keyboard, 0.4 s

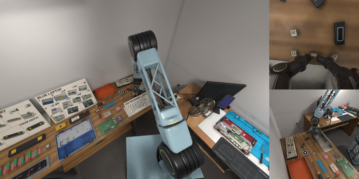R 30 916 667, 0 100 -1, 81 0 59, 9, tips 0 -18 175, 30 114 165, 0 14 177, -30 110 169. Camera 956, 0 77 64, 100 0 0

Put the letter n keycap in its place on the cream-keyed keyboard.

> a37 r44 w73 e3 x9 index 0 -9 6 ring 0 -2 1
